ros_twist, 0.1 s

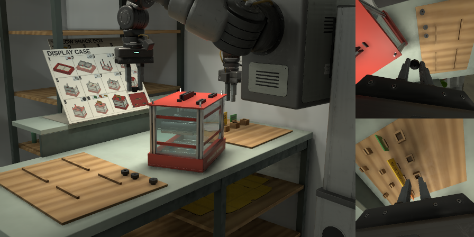R 642 -318 147, 0 0 -100, -100 0 0, 20. L 491 264 269, 0 0 -100, 27 96 0, 24. Base. Camera -587 957 454, 76 -61 -22, -63 -78 0

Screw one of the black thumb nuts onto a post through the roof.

right_twist: {linear: {x: 0.000, y: 0.000, z: 0.000}, angular: {x: 0.00, y: 0.00, z: 0.00}}
right_gripper: {position: 0.020}
left_twist: {linear: {x: -0.035, y: -0.119, z: -0.002}, angular: {x: -0.01, y: 0.03, z: 0.09}}
left_gripper: {position: 0.019}
cmd_vel: {linear: {x: 0.000, y: 0.000}, angular: {z: 0.00}}
